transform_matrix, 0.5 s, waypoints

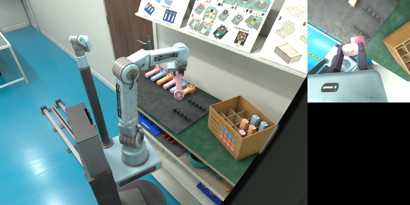R 457 116 340, 24 31 -92, 83 -55 4, 35. Base. Camera -178 -881 1085, 32 71 -63, 89 -46 -7
matrix: 0.495 0.834 0.244 0.457 0.776 -0.550 0.308 0.116 0.391 0.037 -0.920 0.340; gripper: 0.035
base: 0.000 0.000 0.000

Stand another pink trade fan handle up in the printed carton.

matrix: 0.767 0.428 0.478 0.515 0.384 -0.903 0.192 -0.058 0.514 0.036 -0.857 0.351; gripper: 0.000
